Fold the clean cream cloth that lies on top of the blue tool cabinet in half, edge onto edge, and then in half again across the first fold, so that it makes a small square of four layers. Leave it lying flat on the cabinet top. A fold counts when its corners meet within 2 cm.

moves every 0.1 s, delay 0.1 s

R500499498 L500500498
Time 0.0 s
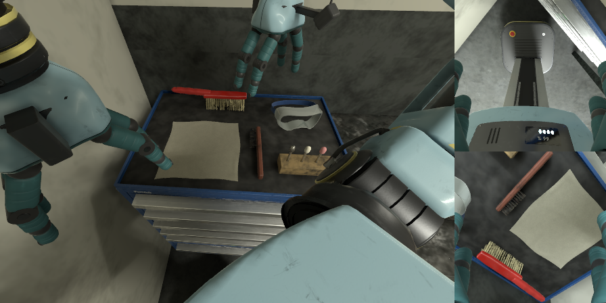C551 R520549340500600500425500434112t519434631i519566631m481566631r481434631e587516310 L465549278500600500575500566112t519566631i519434631m481434631r481566631e427491211

R500500499
R502501501500499501500
R506503504500496503500e507509500
R510506508499493506500e511516501
R513510512499489508500e514523502
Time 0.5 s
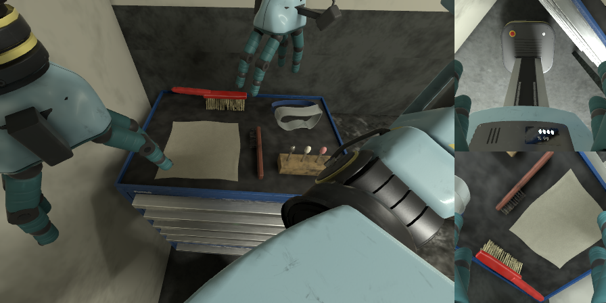C551 R521550342498600500427498432112t519434631i519566631m481566631r481434631e588517310 L465549278500600500575500566112t519566631i519434631m481434631r481566631e427491211

R513516514498485509500e515530504
R511521516499480511500e514537507
R505527516499475512500e510541511
R496531515501469512500e504545517
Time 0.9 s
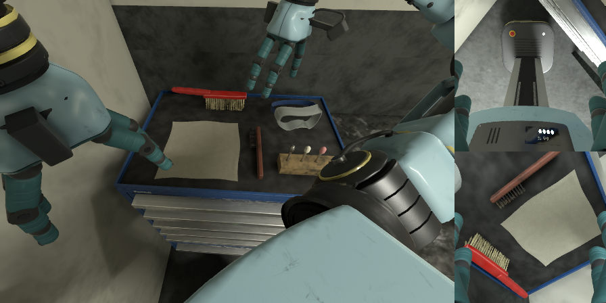C551 R525555346487599496439489421112t519434631i519566631m481566631r481434631e593527311 L465549278500600500575500566112t519566631i519434631m481434631r481566631e426491211

R484534513502463512500e496546523
R472535510505458511500e488545529
R459533506508453510500
R449528501512448507500e468532535 Le501500501
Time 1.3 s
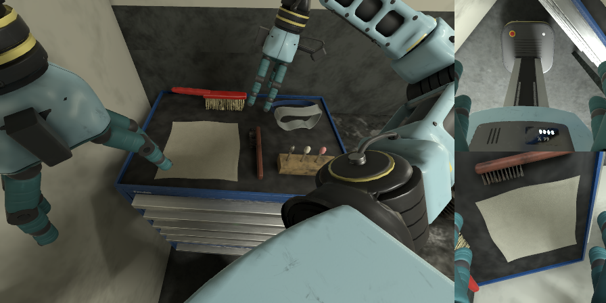C551 R519568352474596488486484402112t519434631i519566631m481566631r481434631e592543318 L464549277500600500575500566112t519566631i519434631m481434631r481566631e426491211

R443522497515445504500e460520536 Le501500501
R440514494518443501500e455507534 Le501500501
R442508492521444498500e453494530 Le501500501
R447503492523446495500e455484524 L500499498
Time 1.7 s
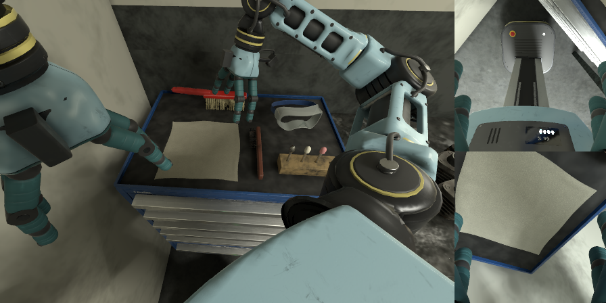C551 R500576351478597488551501414112t519434631i519566631m481566631r481434631e579552330 L465549277500600500575500566112t519566631i519434631m481434631r481566631e427491210

R455499494524450492500e458474518
R463496497524455489500e460470513
R472493500523461487500e467467507
R479491502521467487500e472469503
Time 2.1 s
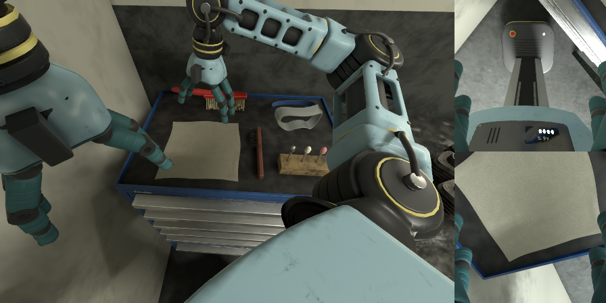C551 R484576351491599507591511460112t519434631i519566631m481566631r481434631e564545338 L465549277500600500575500566112t519566631i519434631m481434631r481566631e427491211

R486490504518474488500e480471499
R491491504515480490500e484477498
R495492503511487493500e489484498
R497495501506493496500e494492499
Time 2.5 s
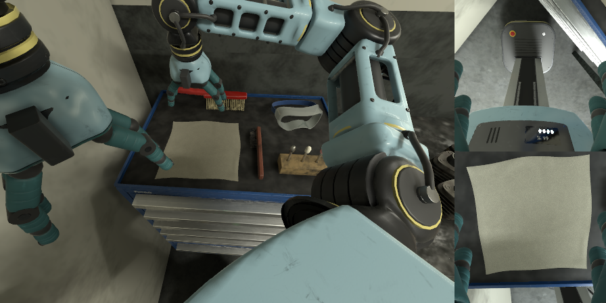C551 R480573353500597526600502492112t519434631i519566631m481566631r481434631e556534338 L465549278500600500575500566112t519566631i519434631m481434631r481566631e427491211

Re497496499
hold
hold
hold
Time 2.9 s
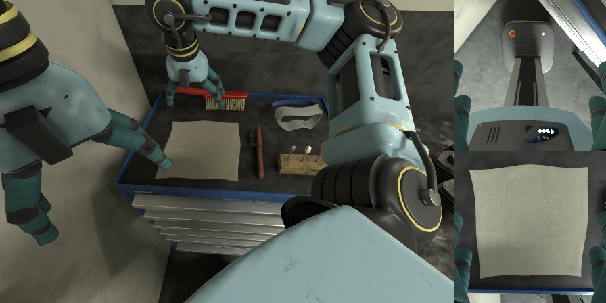C551 R479572353501596529600500496112t519434631i519566631m481566631r481434631e554532338 L465549278500600500575500566112t519566631i519434631m481434631r481566631e427491211

hold
hold
R500499498
R500498497
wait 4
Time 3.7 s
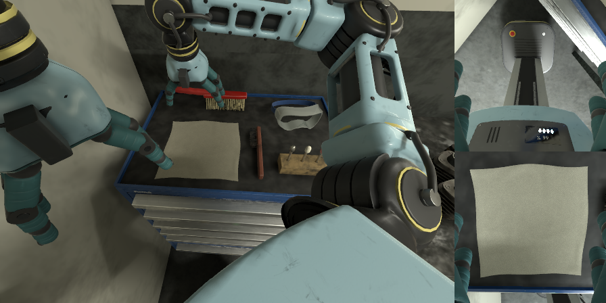C551 R479572353501596529600500496112t519434631i519566631m481566631r481434631e554532338 L465549278500600500575500566112t519566631i519434631m481434631r481566631e427491211

L500500499500501500500
L499501499501503501500
L497502501501507501500
L496503502502512502500e499500502
L494504504503517503500e499500502
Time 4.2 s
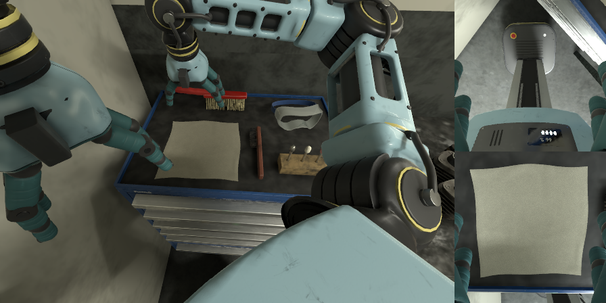C551 R479572353501596529600500496112t519434631i519566631m481566631r481434631e554532338 L464549278499600500578500563112t519566631i519434631m481434631r481566631e427491211

L493505506503522505500e500500502
R500500498 L492506507503527507500e499501504
L491507509503532508500e499502504
L489508511503537509500e499502504
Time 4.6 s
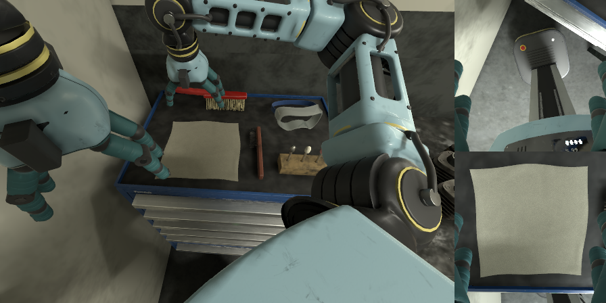C551 R479572353501596529600500496112t519434631i519566631m481566631r481434631e554532338 L462551281494600505592504539112t519566631i519434631m481434631r481566631e427491212

L488509513503541511500e499502504
L487509514502545513500e499502505
L488509515501549515500e499502505
L488509516500553517500e498502505
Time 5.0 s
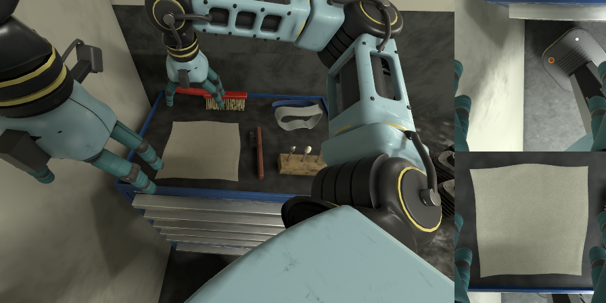C551 R479572353501596529600500496112t519434631i519566631m481566631r481434631e554532338 L458554285486598512599515496112t519566631i519434631m481434631r481566631e426492214

L488508517499557519500e498502506
L488508518497560521500e498503506
L489507519495563524500e498503506
L490507520494565527500e498504507
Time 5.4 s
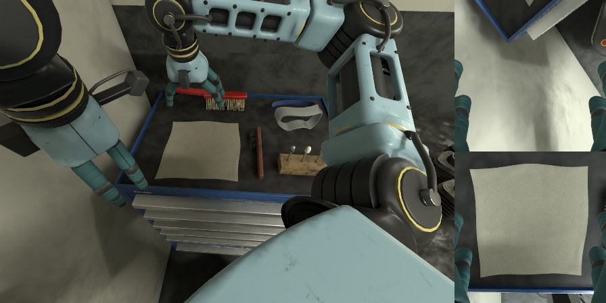C551 R479572353501596529600500496112t519434631i519566631m481566631r481434631e554532338 L453558293475594525562535430112t519566631i519434631m481434631r481566631e426493216

L491506520492566530500e498503507
L494506520491567533500e498504508
L496505521489568536500e499504508
L498505520488569539500e499504508
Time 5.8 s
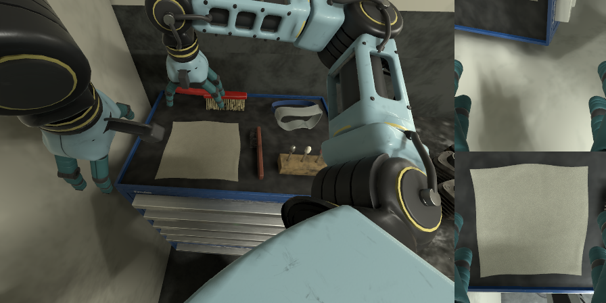C551 R479572353501596529600500496112t519434631i519566631m481566631r481434631e554532338 L450560301467586539478533408112t519566631i519434631m481434631r481566631e425494218

L500504520487569541500e498504508
L503503519486568543500e498504507
L506503518486567546500e498504508
L508503517487565548500e499505508
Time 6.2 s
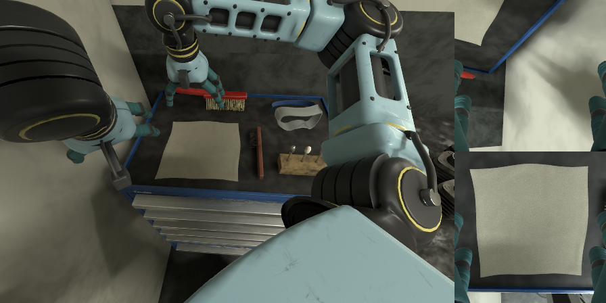C551 R479572353501596529600500496112t519434631i519566631m481566631r481434631e554532338 L450561309466577554410490457112t519566631i519434631m481434631r481566631e425495221

L511503516487564549500
L513503514488562550500
L514503513489559551500
L516504510491557551500e498504507
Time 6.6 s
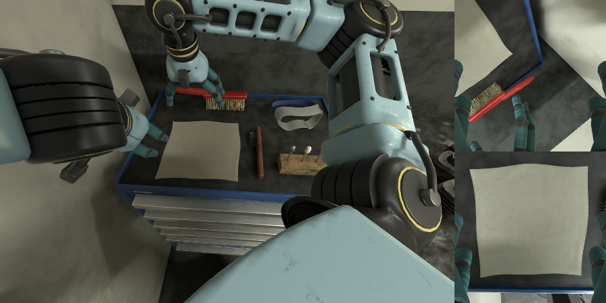C551 R479572353501596529600500496112t519434631i519566631m481566631r481434631e554532338 L454562316470567568430436532112t519566631i519434631m481434631r481566631e424497223

L517503509492554551500e498505507
L518504507493551550500e497506507
L518504506494548549500e498505507
L519504504496545547500e498505506
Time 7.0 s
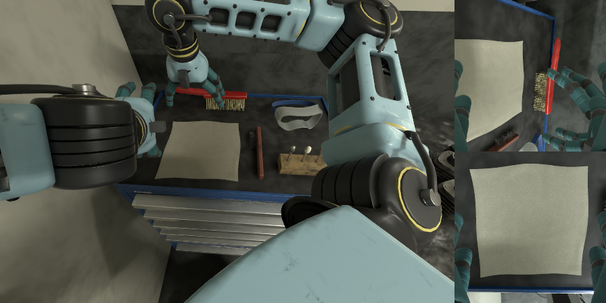C551 R479572353501596529600500496112t519434631i519566631m481566631r481434631e554532338 L460564320479559578510422562112t519566631i519434631m481434631r481566631e424498226

L518503502498542544500e498504505
L518504501499539541500e497504505
L517503500500535538500e497504505
L516504499500531535500e498504505
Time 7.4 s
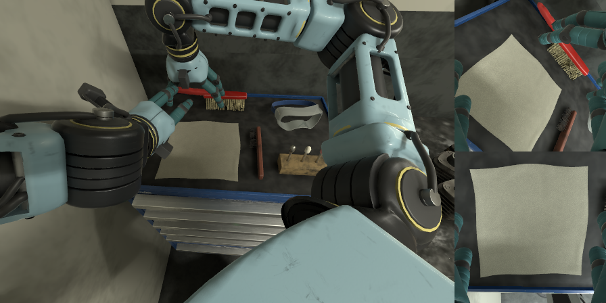C551 R479572353501596529600500496112t519434631i519566631m481566631r481434631e554532338 L466565322490554584574448542112t519566631i519434631m481434631r481566631e424500228

L514503498501528531500e498504504
L513503498502524527500e498503503
L511502497502521523500e498503503
L509502497502517519500e499503503
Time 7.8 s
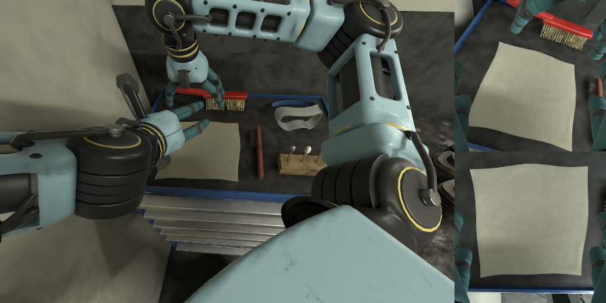C551 R479572353501596529600500496112t519434631i519566631m481566631r481434631e554532338 L472566322498551586597482513112t519566631i519434631m481434631r481566631e423501229

L507501497501513515500e498502502
L505501498501509510500e499502502
Le499502501
L501500498501502502500
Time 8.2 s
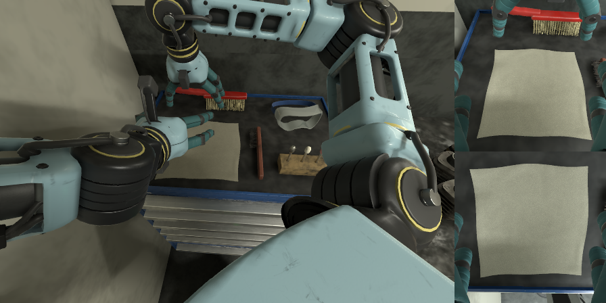C551 R479572353501596529600500496112t519434631i519566631m481566631r481434631e554532338 L474567321503550587600499497112t519566631i519434631m481434631r481566631e423501230

hold
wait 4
L500499498
L500498497
hold
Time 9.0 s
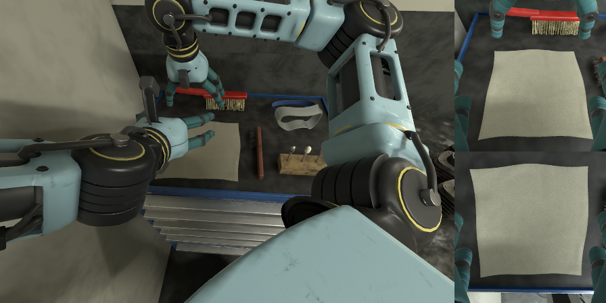C551 R479572353501596529600500496112t519434631i519566631m481566631r481434631e554532338 L474567321503550587600500497112t519566631i519434631m481434631r481566631e423501230

hold
hold
R500505500t500503500i500497500m500497500r500503500 L501504499t500497500i500504500m500504500r500496500
R500511502501499500500t500512500i500488500m500488500r500512500 L503508498t500488500i500512500m500512500r500488500e507499504
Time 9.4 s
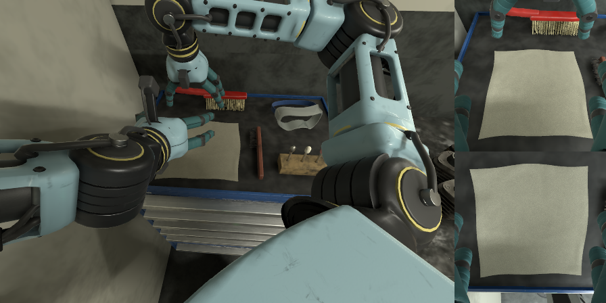C551 R479572353501596529600500496112t519434631i519566631m481566631r481434631e554532338 L474567321503550587600500497112t519566631i519434631m481434631r481566631e423501229

R500518505t500512500 L504513498t500488500i500512500m500512500r500488500e512498506
R501522507t500511500i500489500m500489500r500511500 L506515498t500489500i500511500m500511500r500489500
R501525508t500511499i500490499m500490499r500510499 L507517498t500489500i500511500m500511500r500489500
R501526507t500511500i500489500m500489500r500511500 L506517498t500489500i500511500m500511500r500489500
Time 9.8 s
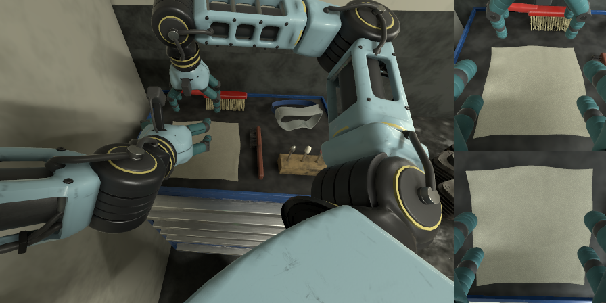C551 R479579355501595530600500497089t519448631i519553631m481553631r481447631e555534338 L476571321503550587600500497089t519552631i519447631m481447631r481553631e426501231

R500522506t500511500i500489500m500489500r500511500 L505515498t500489500i500511500m500511500r500489500
R500517504t500512500i500488500m500488500r500512500 L504512498t500489500i500511500m500511500r500489500
R500509502t500512500i500489500m500489500r500511500 Lt500490500i500511500m500511500r500489500
Rt500506500i500489500m500489500r500511500 Lt500497500i500505500m500505500r500495500
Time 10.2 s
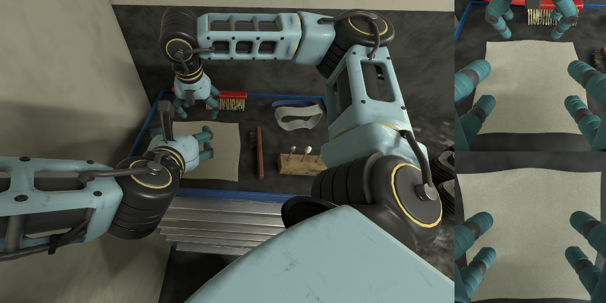C551 R479586358501595530600500497061t519463631i519540631m481540631r481460631e555537339 L478577321503550587600500497062t519538631i519460631m481460632r481540631e427503235

Rt500505500i500495500m500495500r500505500 Lt500489498i500518497m500518497r500482497
Rt500503500i500495500m500495500r500505500 Lt500497499i500504499m500504499r500496499
Rt500504499i500496499m500496499r500504499 Lt500488498i500516497m500516497r500484497
R500500499t500501500i500497500m500497500r500503500 L500501499t500503501i500495501m500495501r500505501
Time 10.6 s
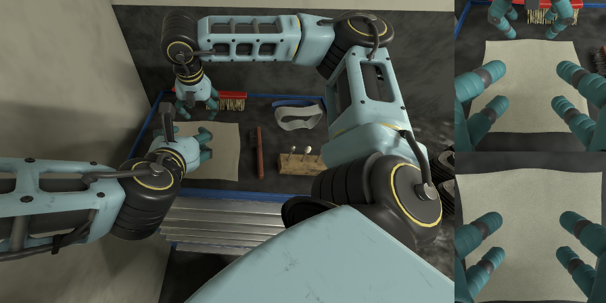C551 R479587358501595530600500497047t519469631i519532631m481532631r481468631e555537339 L478577321503550587600500497043t519530630i519471630m481471630r481529630e427504236

R500506501498500500500t500505499i500492499m500492499r500508499 L500509501i500495501m500495501r500505501
R500513504495500500500t500499500i500499500m500499500r500501500 L500520503
R500522507492500500500t500499500 L500532506
R500529509490500500500 L500540507
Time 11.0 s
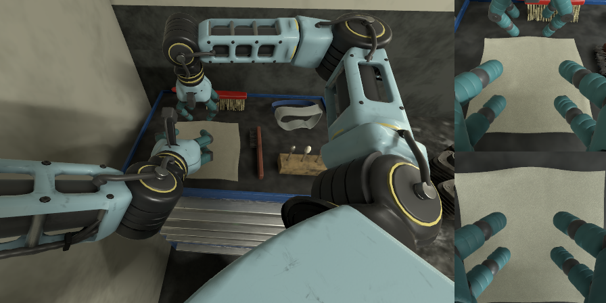C551 R479590359501596526600500497040t519471631i519528631m481528631r481472631e555538340 L478581322503550587600500497048t519532631i519468631m481468631r481532631e428505238

R500532509489500500500m500502500r500498500 L500546507499500500500
R500533508488500501500 L500547506
R500533506488500501500 L500548504
R500533505489500501500 L500546503e502537523
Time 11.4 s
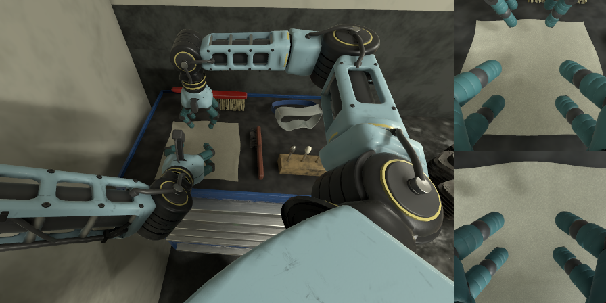C551 R479602362501599512600499497043t519470631i519529631m481530631r481470631e554542340 L478597325503550586600500497049t519533631i519468631m481468631r481532631e429515247

R500528503491500500500 L500539501e497537518
R500522501493500500500 L500530500e492534512
R500512500 L500518498e493525507
R500505499498500501500
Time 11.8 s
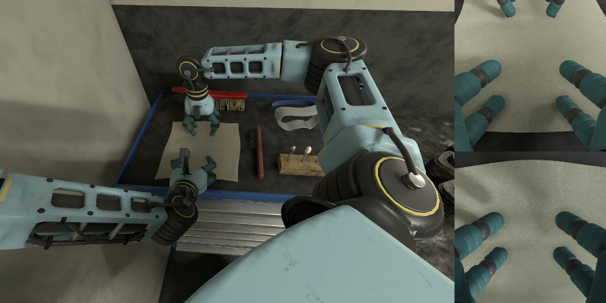C551 R479611363501600501600499497043t519470631i519529631m481530631r481470631e552546341 L478610326503550586600500497049t519533631i519468631m481468631r481532631e428528254

Lm500499500
hold
hold
Lr500501500
hold
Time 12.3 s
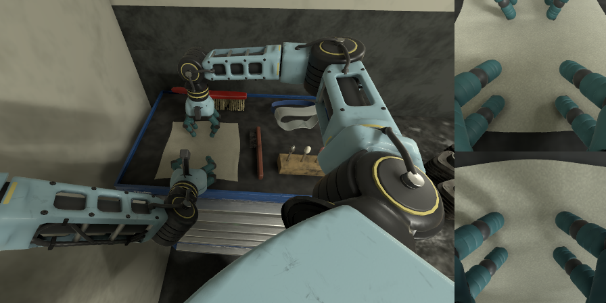C551 R479612364500600500600500497043t519470631i519529631m481530631r481470631e551547341 L478611327503549587600500497049t519533631i519468631m481467631r481533631e427530255

hold
R499499499 Lm500498501
hold
Lr500501501
L500504497499500500500
hold
hold
R500499499 L499503498
L499502498m500498500r500502500
L499501498
Lm500497500
L500500498
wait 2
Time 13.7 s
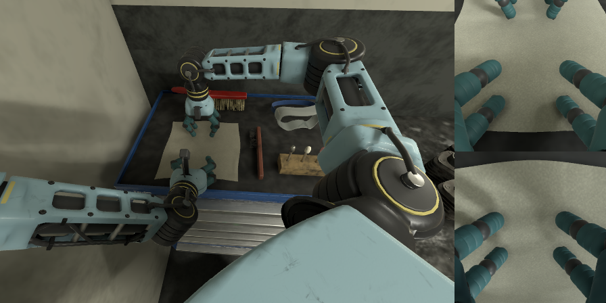C551 R479612364500600500600500497043t519470631i519529631m481530631r481470631e551547341 L478611326503550587600500497049t519533631i519468631m481468631r481533631e427530254

Lm500497500
hold
hold
hold
L500501498
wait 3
L500500498
hold
hold
Lm500499501
hold
L500501498
Lm500499500
hold
hold
L500500498
Lm500499500
Lm500499500
Lm500500499
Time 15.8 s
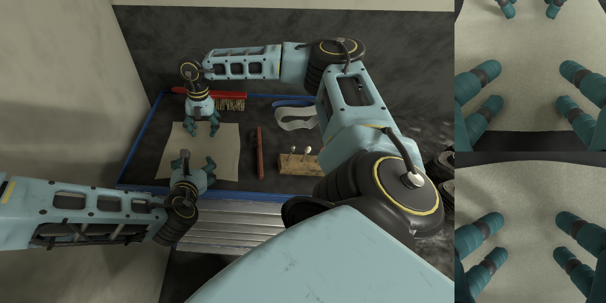C551 R479612364500600500600500497043t519470631i519529631m481530631r481470631e552547341 L478611326503550587600500497049t519533631i519468631m481467631r481533631e427530254

Lm500500499
Lm500501500
hold
Lm500500501
hold
L500501498r500501501
hold
hold
L500500499r500501500
hold
L500501499
hold
hold
L500500499m500500499
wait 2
R500500498
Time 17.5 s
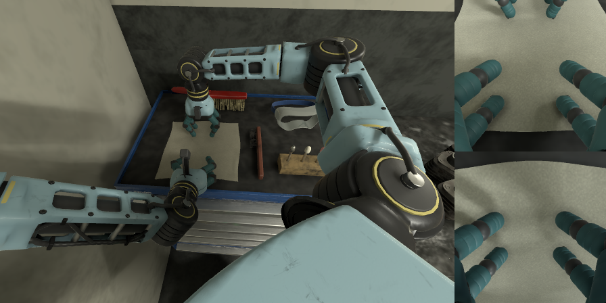C551 R479612364500600500600500497043t519470631i519529631m481530631r481470631e552547341 L478611326503550586600500497049t519533631i519468631m481467631r481533631e427530255

R501501498501500500500
R501503498
R501505498 Lm500500501
hold
R500502499 Lr500500499
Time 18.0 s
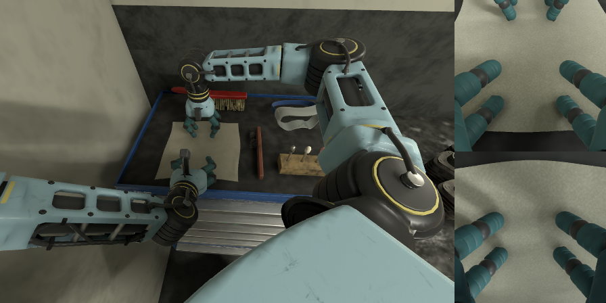C551 R479613363500600501600500497043t519470631i519529631m481530631r481470631e552548341 L478611326503550586600500497049t519533631i519468631m481467631r481533631e427530254

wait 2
Ri500501500
Lr500500501
hold
R500501499
Rr500500501
Rt500500501
Rm500500501
R500502499 Lm500500499
hold
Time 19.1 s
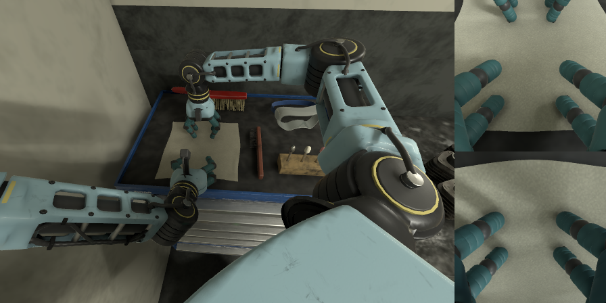C551 R479614364500600501600500497043t519470632i519530631m481530631r481470631e552548342 L478611326503550586600500497049t519533631i519468631m481467631r481533631e427530255

Rt500499500
hold
R500502499t500506500i500495501m500494500r500506500 Lt500495500i500505500m500505500r500495500
hold
R500501499i500495500 Lt500495500i500505500r500495500
Rt500506500i500494500m500494500r500506500 Lt500495500i500505500m500504501r500495500
Rt500506500i500494500m500494500r500506500 Lt500494500i500505500m500504501r500495500
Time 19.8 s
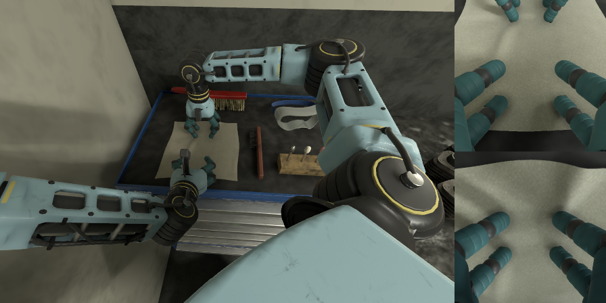C551 R479614364500600501600500497034t519475632i519526632m481526631r481474631e552548342 L478611326503550586600500497041t519528631i519472631m481471631r481531631e427530255

Rt500506500i500494500m500494500r500506500 Lt500494500i500505500m500504501r500494500
R500502499t500506500i500494500m500494500r500506500 Lt500494500i500505500m500505500r500494500
Rt500506500i500494500m500494500r500506500 Lt500494500i500505500m500506500r500494500
Rt500506500i500494500m500494500r500506500 Lt500494500i500505500m500506500r500494500
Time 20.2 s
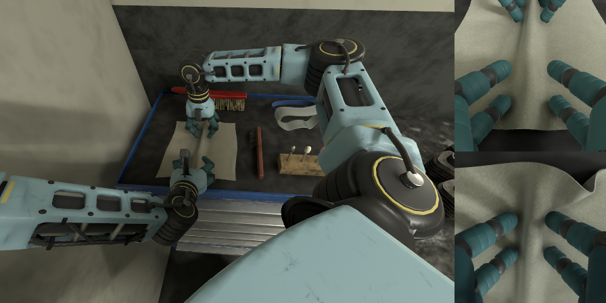C551 R479613364500600501600500497023t519481631i519520631m481521631r481480631e552548341 L478610326503550586600500497030t519522631i519476631m481473632r481527632e427530255

R500501499t500506500i500494500m500494500r500505500 Lt500494500i500505500m500506500r500494500
Rt500506500i500494500m500494500r500505500 Lt500494500i500505500m500506500r500494500
Rt500506500i500494500m500495500r500505500 Lt500494500i500505500m500507500r500493500
R500502499t500506500i500494500m500495500r500505500 Lt500494500i500505500m500507499r500493499
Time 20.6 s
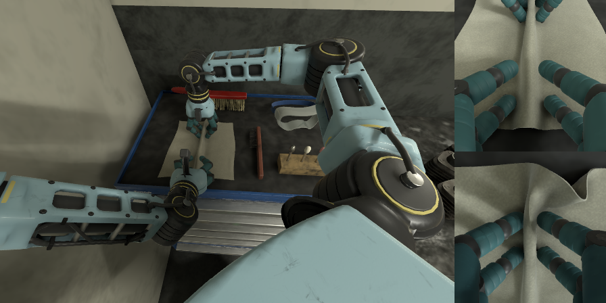C551 R479614364500600501600500497007t519490631i519513631m481513631r481487631e552548342 L478610326503550586600500497015t519514631i519483631m481479632r481521632e427530255

Rt500506500i500494500m500495500r500505500 Lt500494500i500505500m500507499r500493499
Rt500506500i500494500m500495500r500505500 Lt500494500i500505500m500507499r500493499
R500502499t500501499i500498499m500495500r500505500 Lt500494500i500505500m500506500r500494500
R501502499m500494500r500506500 Lt500494500i500505500m500506500r500495500
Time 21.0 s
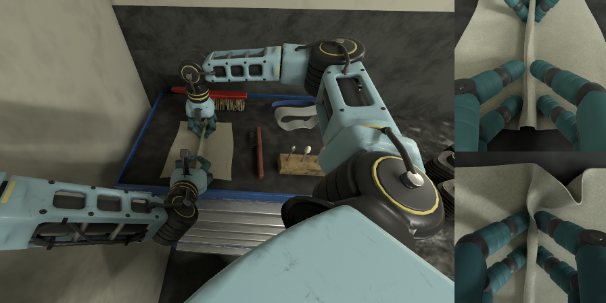C551 R479613364500600501600500497000t519494633i519510633m481508632r481492631e552548342 L478611326503550586600500497002t519506631i519488631m481486631r481514631e427530255

Rm500493499r500507499 L500501500i500505500m500506500r500495500
Rt500506498i500492497m500493497r500507497 Li500506499m500506499r500494499
R500502499t500512495i500484493m500485492r500515492 Lt500497499i500507499m500506499r500494500
Rt500517492i500477488m500477486r500523486 Li500508499m500506500r500495500
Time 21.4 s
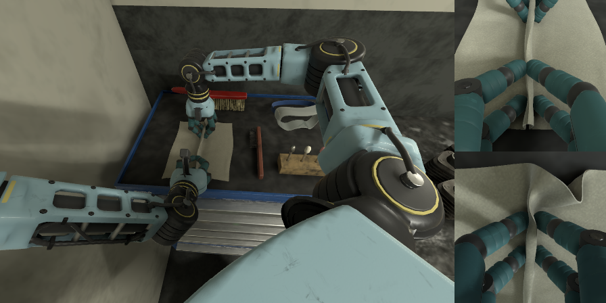C551 R479613364500600501600500497000t519493632i519510632m481508633r481492633e552548342 L478611327503550586600500497000t519503632i519490632m481491632r481508631e427530255

Rt500518491i500474486m500475485r500525485 L501501500i500508499r500494500
Li500509498m500508499r500493499
Rm500476486 Lt500493497i500511495m500509496r500492496
Lt500487493i500518490m500517491r500484491
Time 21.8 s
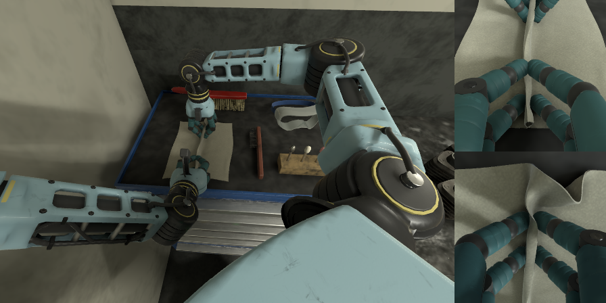C551 R479613364500600501600500497000t519494632i519509632m481507632r481493632e552548342 L478610327502550586600500497000t519504633i519492634m481491633r481507633e427530255

R500502499 L500502500t500482490i500526485m500525486r500476486
Lt500481490i500527484m500527485r500474485
Lt500482490m500527485
hold
hold
R500501499
hold
hold
R500502499
hold
hold
hold
R500501499
hold
R500502499
hold
hold
hold
R500501499
hold
R500502499
hold
hold
hold
R500501499
hold
R500502499
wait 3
R500496499 L500496499
R500490499 L501489499
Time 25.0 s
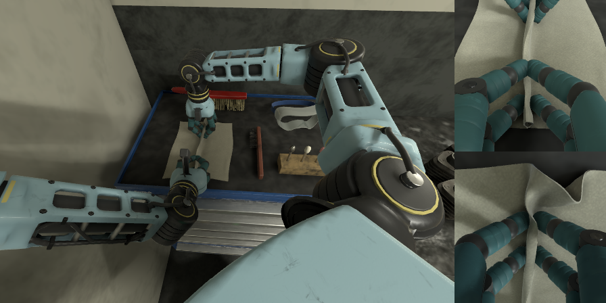C551 R479613364500600500600500497000t519494632i519509632m481507632r481493632e552548342 L478610327502550587600500497000t519503632i519493633m481491633r481507632e427530255

R500482499 L500481499
R500477497 L500477498
R500482497 L500483498
hold
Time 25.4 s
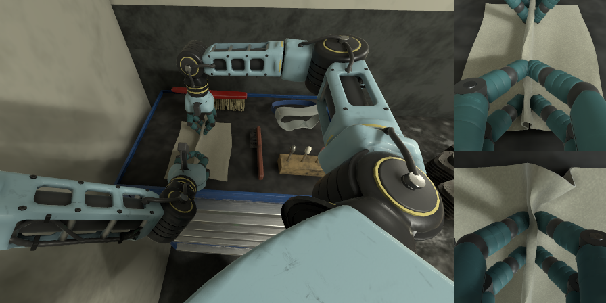C551 R479608363500600501600500497000t519494632i519509632m481507632r481493632e552546341 L478604326503550586600500497000t519503632i519493633m481491633r481507632e427526252

L500497499
hold
hold
hold
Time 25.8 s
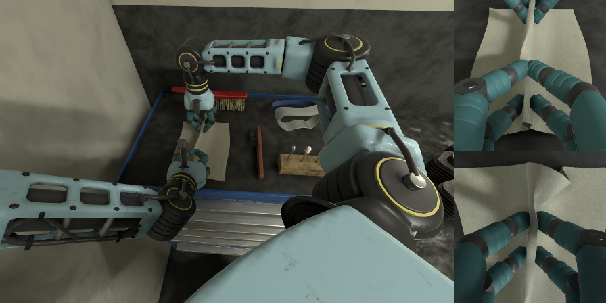C551 R479607363500600501600500497000t519494632i519509632m481507632r481493632e552546341 L478603326503550586600500497000t519503632i519493633m481491633r481507632e427524252

hold
R501499498
R501499498
hold
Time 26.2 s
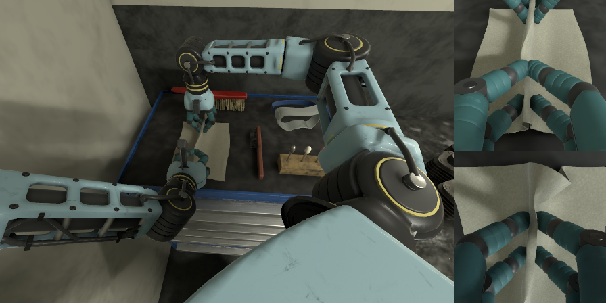C551 R479606363500600501600500497000t519494632i519509632m481507632r481493632e552546341 L478603326503550586600500497000t519503632i519493633m481491633r481507632e427524252

hold
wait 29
R499486498500501504500 L498486499500500502500
R499472499500502509500 L495473499500501503500
R498462499501505514500 L490463499501502505500
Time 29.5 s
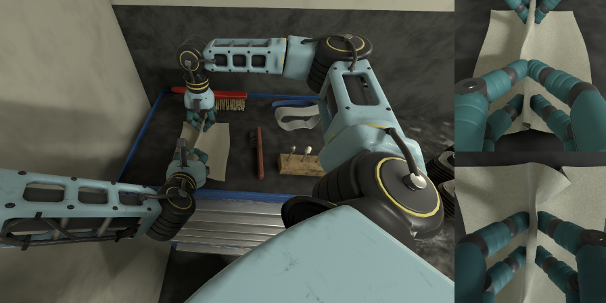C551 R479606363499600501600501497000t519494632i519509632m481507632r481493632e553546341 L478602326502550586600501497000t519503632i519493633m481491633r481507632e427523251

R497460499502508517500 L485461499501504505500
R492464500502509518500 L479464501501503505500
R487468501502509517500 L474467504500501505500
R483476503502507516500 L473475505500498505500
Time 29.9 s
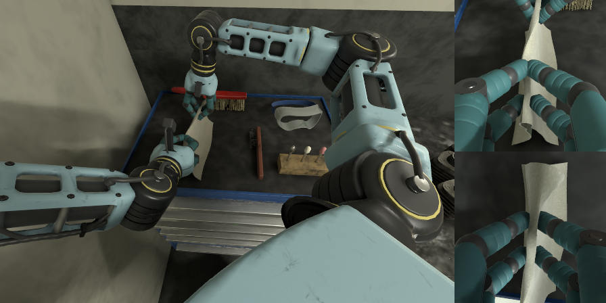C551 R477591364478597504597522488000t518494632i519509632m481507632r481493632e561544339 L472588327502550587600507493000t519503632i519493633m481491633r481507632e424513244

R482484503502505515500 L475483504500496505500e498489488
R486495502502502513500 L483495502500496504500e499497497
R492503500502501510500 L491504501500497503500e500503503
R501511498501500506500 L500512499501500502500
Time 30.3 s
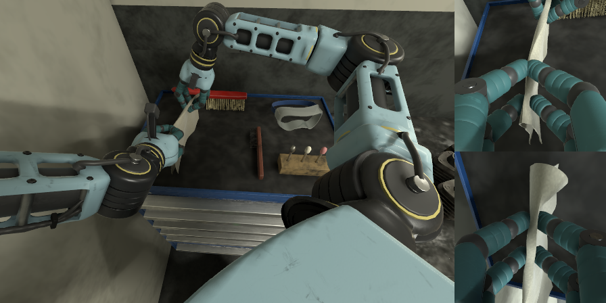C551 R471586365462592507591538483000t518494632i519509632m481507632r481492632e564545338 L464583328497550586599513497000t519503632i519493633m481491633r481507632e424508238

R509516496501500504500 L508516497501503501500
R518518495501500504500 L517517495500506501500
R524518494501500504500 L523517493500508501500
R530517493501500504500 L529517492500510501500
